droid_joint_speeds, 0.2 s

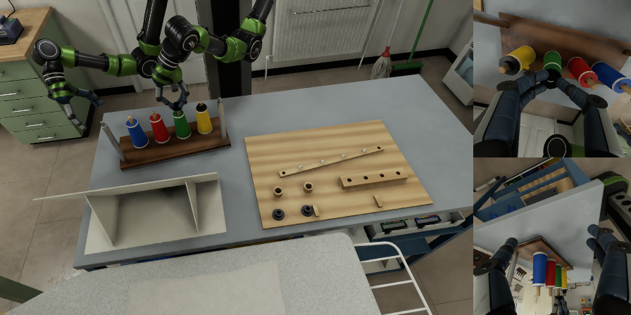R joints 70 21 103 46 -104 159, 346 -602 96, 14 39 -91, -94 33 0, 110, tips 0 -65 146, 12 62 147, -12 63 147. L joints -49 41 88 19 -93 155, 464 -279 179, 1 1 -100, 14 -99 -1, 12, tips 0 15 145, 12 -14 147, -12 -15 147. Torso joints 597. Base. Camera 1207 -209 813, -59 10 -80, 21 98 -4

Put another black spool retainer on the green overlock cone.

[0.00, 0.00, 0.00, 0.00, 0.00, 0.00, 0.13, 0.000, 0.000, 0.000, 0.000, 0.000, 0.000, 0.000, 0.000, 0.000, 0.00, 0.00, -0.02, 0.00, 0.02, -0.01, 1.00, 0.000, 0.000, 0.000, 0.000, 0.000, 0.000, 0.000, 0.000, 0.000, 0.000, 0.000, 0.000, 0.00]
